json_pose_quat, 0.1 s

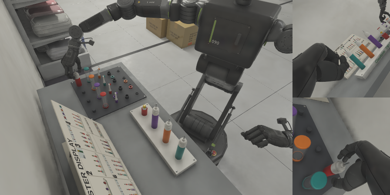R 485 -637 81, 0 1 -100, 97 26 0, 48, tips 15 15 125, 24 78 126, 6 78 125, -10 40 66, -21 39 59. L 387 248 118, 55 -57 -61, -25 59 -77, 0, tips 35 -65 102, 21 -42 64, 6 -40 64, -10 -38 59, -22 -37 55. Base. Camera 916 160 741, -57 -40 -72, -59 80 2
{"right": {"position": [0.485, -0.637, 0.081], "rotation": [0.002, -0.609, -0.793, -0.002], "gripper": 0.048, "thumb": [0.015, 0.015, 0.125], "index": [0.024, 0.078, 0.126], "middle": [0.006, 0.078, 0.125], "ring": [-0.010, 0.040, 0.066], "little": [-0.021, 0.039, 0.059]}, "left": {"position": [0.387, 0.248, 0.118], "rotation": [0.213, -0.237, 0.865, -0.388], "gripper": 0.000, "thumb": [0.035, -0.065, 0.102], "index": [0.021, -0.042, 0.064], "middle": [0.006, -0.040, 0.064], "ring": [-0.010, -0.038, 0.059], "little": [-0.022, -0.037, 0.055]}, "base": [0.000, 0.000, 0.000]}

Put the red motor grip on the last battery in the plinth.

{"right": {"position": [0.485, -0.636, 0.075], "rotation": [0.001, -0.610, -0.793, -0.002], "gripper": 0.047, "middle": [0.006, 0.077, 0.125]}, "left": {"thumb": [0.035, -0.065, 0.101]}}
